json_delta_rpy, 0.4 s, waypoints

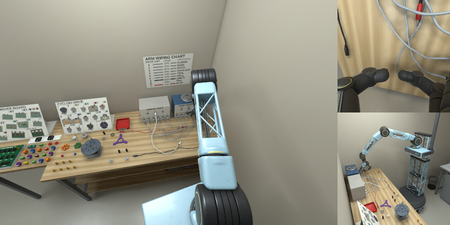R 732 -340 89, -22 -10 -97, 97 -15 -21, 17, tips 0 -21 158, 30 123 159, 0 19 160, -30 125 157. Base. Camera 17 178 1074, 67 -22 -71, -31 -95 0

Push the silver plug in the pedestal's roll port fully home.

{"arm": {"position": {"x": 3.0, "y": -1.0, "z": -1.2}, "rotation": {"roll": 0.0, "pitch": 0.1, "yaw": -0.1}, "thumb": {"thumb_x": 0.0, "thumb_y": 0.1, "thumb_z": -0.1}, "index": {"index_x": 0.0, "index_y": 5.2, "index_z": -5.7}, "middle": {"middle_x": 0.0, "middle_y": 0.4, "middle_z": 0.2}, "ring": {"ring_x": 0.0, "ring_y": -0.1, "ring_z": 0.2}}, "base": {"forward": 0.1, "left": 0.0, "turn_left": 0.0}}
